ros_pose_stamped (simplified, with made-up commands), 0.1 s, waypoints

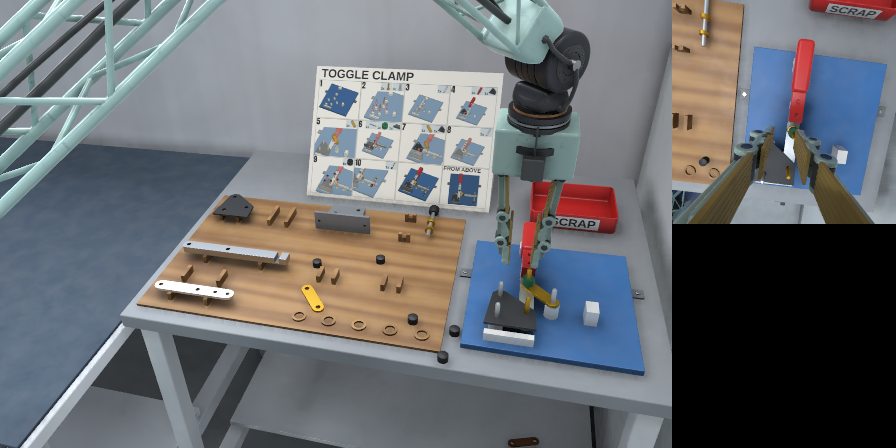R 263 -913 107, 1 -1 -100, -55 -84 0, 34. Base. Camera -472 -406 744, 81 -20 -55, -28 -96 -6
pose: {position: {x: 0.2632, y: -0.9128, z: 0.1073}, orientation: {x: 0.959, y: -0.285, z: 0.004, w: 0.002}}
gripper: {position: 0.0339}
base: {forward: 0.0000, left: 0.0000, turn_left: 0.000}

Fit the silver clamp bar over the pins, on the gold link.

pose: {position: {x: 0.3105, y: -0.8370, z: 0.1105}, orientation: {x: 0.921, y: -0.390, z: 0.000, w: -0.001}}
base: {forward: -0.0001, left: -0.0001, turn_left: 0.001}
